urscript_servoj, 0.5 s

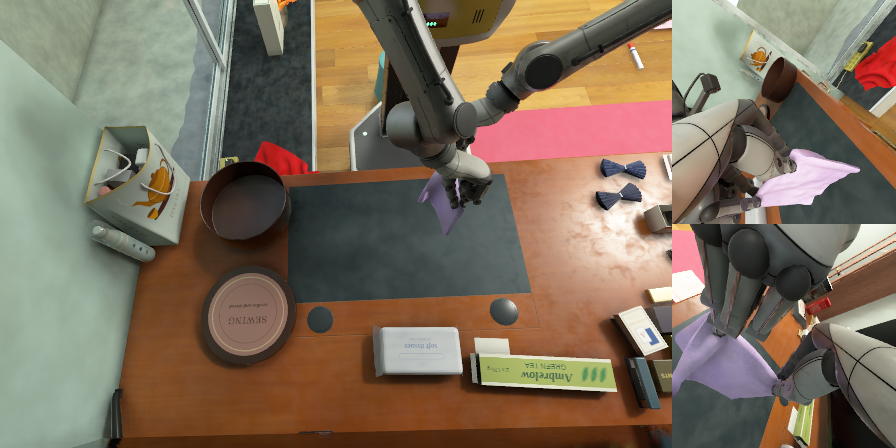R joints 134 38 -140 107 -131 -13 -134, 583 -42 170, 38 3 -93, -1 100 3, 0, tips 17 41 135, 18 57 136, 7 48 68, -11 47 60. L joints 123 44 -113 120 -114 16 -152, 476 -48 170, 38 -4 -93, 1 100 -4, 0, tips 17 -40 136, 18 -56 136, 7 -49 67, -11 -47 60. Torso joints 608. Camera 882 -266 856, -36 -5 -93, 3 100 -7
servoj([2.3435, 0.6685, -2.4485, 1.8611, -2.2789, -0.2306, -2.3441]) # right
rq_move(255) # right
set_thumb([0.017, 0.041, 0.135]) # right
set_index([0.018, 0.057, 0.136]) # right
set_middle([0.007, 0.048, 0.068]) # right
set_ring([-0.011, 0.047, 0.060]) # right
servoj([2.1447, 0.7738, -1.9705, 2.1019, -1.9943, 0.2777, -2.6516]) # left
rq_move(255) # left
set_thumb([0.017, -0.040, 0.136]) # left
set_index([0.018, -0.056, 0.136]) # left
set_middle([0.007, -0.049, 0.067]) # left
set_ring([-0.011, -0.047, 0.060]) # left
set_torso([0.608])

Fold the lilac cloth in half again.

servoj([2.3368, 0.6722, -2.4385, 1.8690, -2.2751, -0.2168, -2.3523]) # right
set_thumb([0.023, 0.087, 0.109]) # right
set_index([0.027, 0.013, 0.109]) # right
servoj([2.1170, 0.7785, -1.9444, 2.1138, -2.0241, 0.3068, -2.6353]) # left
set_thumb([0.020, -0.065, 0.126]) # left
set_index([0.022, -0.033, 0.126]) # left
